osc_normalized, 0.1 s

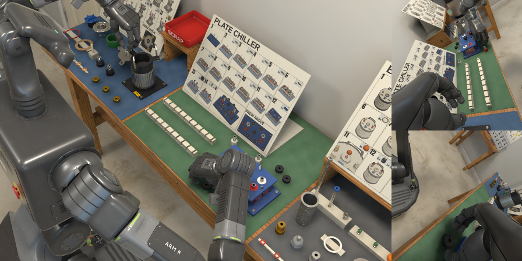R 378 -174 34, 24 10 -97, -40 92 0, 37, tips 15 21 124, 24 73 126, 6 73 125, -10 40 66, -21 39 59. L 402 265 264, 0 0 -100, -39 92 0, 14, tips 15 -32 124, 24 -61 126, 6 -61 125, -10 -40 66, -22 -40 59. Base. Camera -105 -747 1103, 41 53 -75, 79 -61 0

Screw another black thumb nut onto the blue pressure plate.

[0.000, -0.001, -0.023, 0.000, 0.000, 0.000, 0.23, 0.000, 0.000, 0.000, 0.000, 0.000, 0.000, 0.000, 0.000, 0.000, 0.000, 0.000, 0.000, 0.000, 0.000, 0.000, 0.000, 0.000, 0.000, 0.000, 0.000, 0.000, 0.71, 0.000, 0.000, 0.000, 0.000, 0.000, 0.000, 0.000, 0.000, 0.000, 0.000, 0.000, 0.000, 0.000, 0.000, 0.000, 0.000, 0.000, 0.000]
